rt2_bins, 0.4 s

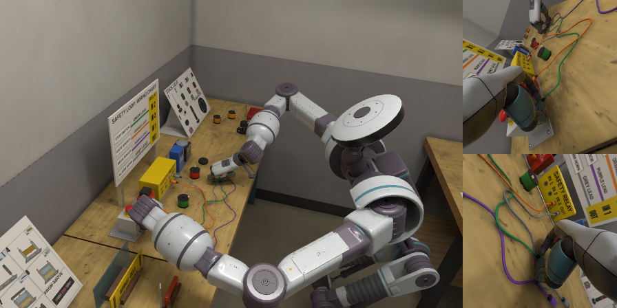R 657 -284 804, 10 -42 -90, 99 17 4, 2, tips 23 39 133, 28 68 135, 9 55 80. L 921 94 841, 39 -17 -91, 21 97 -9, 0, tips 30 -43 134, 28 -71 136, 9 -56 78. Base. Camera 638 1125 1838, -2 -85 -53, -100 -3 8

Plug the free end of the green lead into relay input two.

0 130 123 131 128 128 128 255 128 128 128 128 128 128 128 128 128 131 128 128 128 128 128 255 124 146 138 127 113 138 128 128 128 128 128 128
